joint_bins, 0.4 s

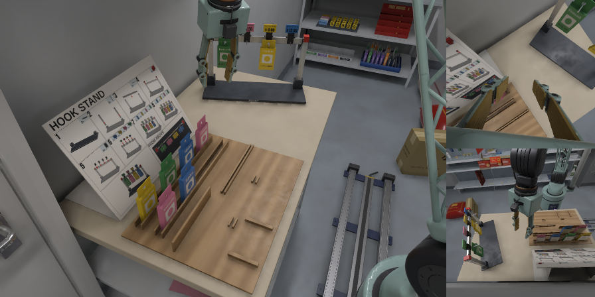R joints 31 23 102 -2 43 13, 692 -401 1058, 16 -13 -98, -66 -75 -1, 74. Torso joints 10. Base. Camera 294 426 1529, 31 -70 -64, -91 -42 1

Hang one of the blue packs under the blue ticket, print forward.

113 110 164 139 106 89 107 128 128 128 128
